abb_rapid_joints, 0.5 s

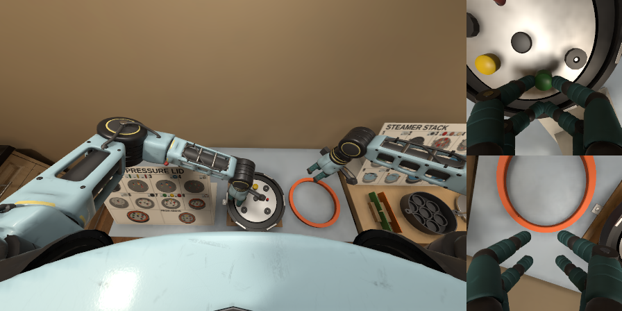R joints 67 81 -96 118 72 -67 -73, 362 -341 156, 0 0 -100, -41 91 0, 32, tips 18 -24 131, 19 24 131, -19 23 131, -19 -23 131. L joints 70 9 -112 102 64 -71 70, 294 -28 98, 0 0 -100, -85 52 1, 17, tips 18 16 130, 19 -18 131, -19 -6 127, -19 5 127. Torso joints 908. Base. Head 0 60. Camera 119 -2 731, 49 0 -87, 0 -100 0
T_ROB_R: MoveAbsJ [66.7,80.8,-95.9,118.4,71.6,-66.5,-72.6], vmax, fine, tool0;
T_ROB_R: g_MoveTo 31.9;
T_ROB_R: Set_thumb [18.3,-23.9,131.4];
T_ROB_R: Set_index [18.6,24.2,131.2];
T_ROB_R: Set_middle [-18.6,23.1,130.8];
T_ROB_R: Set_ring [-18.6,-23.2,130.8];
T_ROB_L: MoveAbsJ [69.7,9.4,-112.4,102.3,63.7,-71.0,70.0], vmax, fine, tool0;
T_ROB_L: g_MoveTo 17.2;
T_ROB_L: Set_thumb [18.3,15.5,130.3];
T_ROB_L: Set_index [18.6,-17.9,130.8];
T_ROB_L: Set_middle [-18.6,-5.7,127.3];
T_ROB_L: Set_ring [-18.6,5.2,127.1];
Set_torso [907.9];
Set_base [0.0,0.0,0.0];
Set_head [0.0,60.3];

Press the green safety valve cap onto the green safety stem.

T_ROB_R: MoveAbsJ [66.8,80.5,-95.9,118.0,71.9,-66.6,-72.8], vmax, fine, tool0;
T_ROB_R: g_MoveTo 31.7;
T_ROB_R: Set_thumb [18.3,-23.8,131.4];
T_ROB_R: Set_index [18.6,24.8,131.2];
T_ROB_R: Set_middle [-18.6,22.5,130.8];
T_ROB_R: Set_ring [-18.6,-22.6,130.8];
T_ROB_L: MoveAbsJ [68.4,8.8,-113.1,100.0,62.8,-69.8,69.1], vmax, fine, tool0;
T_ROB_L: g_MoveTo 1.9;
T_ROB_L: Set_thumb [18.3,-1.1,123.5];
T_ROB_L: Set_index [18.6,8.0,118.9];
T_ROB_L: Set_middle [-18.6,8.0,120.1];
T_ROB_L: Set_ring [-18.6,-8.3,119.3];
Set_base [0.0,0.2,0.0];
